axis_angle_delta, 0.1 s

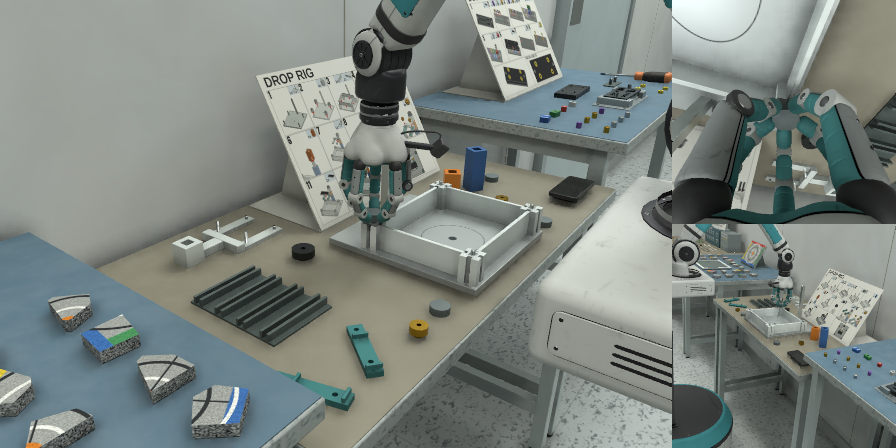R 536 -98 81, 1 1 -100, 60 80 1, 24, tips 0 -18 146, 20 -6 146, 13 18 146, -12 16 146, -17 -5 146. Base. Camera 36 642 471, 56 -71 -42, -79 -62 0

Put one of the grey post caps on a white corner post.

position: 0.0 0.1 -0.3; gripper: 1.0; thumb: 0.0 1.3 -0.8; index: -1.8 0.8 -1.1; middle: -1.5 -1.7 -1.3; ring: 1.6 -1.8 -1.4; little: 1.6 0.6 -0.9
base: 0.0 0.0 0.0
